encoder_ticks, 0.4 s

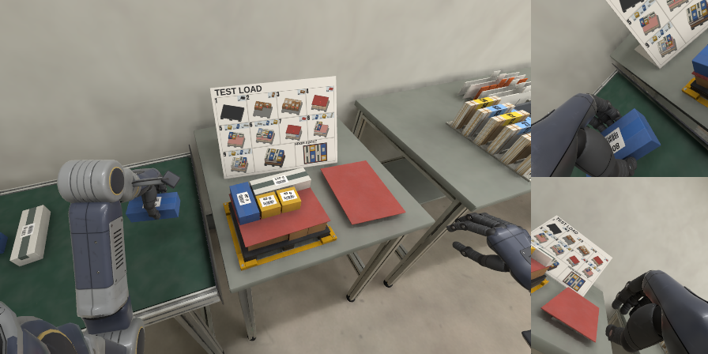R joints 82 11 -25 103 84 -85 -66, 431 -360 172, 64 30 -71, 64 30 71, 23, tips 15 28 125, 21 65 126, 4 65 125, -12 66 121, -28 67 110. L joints 40 24 -23 119 10 -103 4, 449 315 155, 0 1 -100, -97 -24 0, 49, tips 15 -15 124, 21 -79 126, 4 -79 125, -13 -79 122, -28 -78 109. Torso joints 582. Base. Camera 112 10 643, 68 9 -73, 12 -99 0
2980,2173,1765,3219,3004,1084,1297,23,15,28,125,21,65,126,4,65,125,-12,66,121,-28,67,110,2499,2320,1787,3397,2164,878,2091,49,15,-15,124,21,-79,126,4,-79,125,-13,-79,122,-28,-78,109,582,0,0,2048

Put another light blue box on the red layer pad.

2980,2173,1765,3219,3005,1084,1297,23,15,28,125,21,65,126,4,65,125,-12,66,121,-28,67,110,2423,2343,1753,3398,2236,865,2061,34,15,-26,123,21,-73,125,4,-76,125,-12,-76,121,-28,-78,109,582,0,0,2048
